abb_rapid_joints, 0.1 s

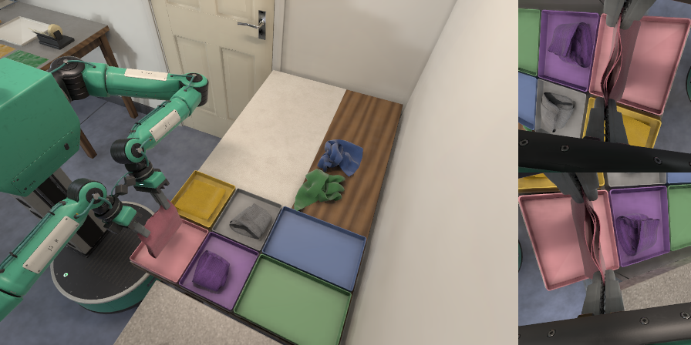R joints 80 32 -81 122 60 -89 -4, 534 -53 192, 42 13 -90, 91 0 42, 3. L joints 78 32 -80 122 59 -90 -4, 531 52 190, 42 -12 -90, -91 0 -42, 3. Torso joints 617. Base. Camera 1016 -286 1013, -26 56 -79, 91 42 0
T_ROB_R: MoveAbsJ [79.7,32.1,-81.3,121.8,59.6,-88.8,-4.4], vmax, fine, tool0;
T_ROB_R: g_MoveTo 3.3;
T_ROB_L: MoveAbsJ [78.1,31.8,-80.1,122.1,58.7,-90.0,-4.2], vmax, fine, tool0;
T_ROB_L: g_MoveTo 3.2;
Set_torso [616.5];
Set_base [0.0,0.0,0.0];

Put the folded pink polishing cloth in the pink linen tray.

T_ROB_R: MoveAbsJ [79.5,31.6,-80.8,116.9,62.4,-87.5,-8.3], vmax, fine, tool0;
T_ROB_R: g_MoveTo 0.3;
T_ROB_L: MoveAbsJ [78.1,31.2,-79.2,117.3,61.8,-88.7,-7.9], vmax, fine, tool0;
T_ROB_L: g_MoveTo 1.2;
Set_base [0.1,-0.1,0.0];
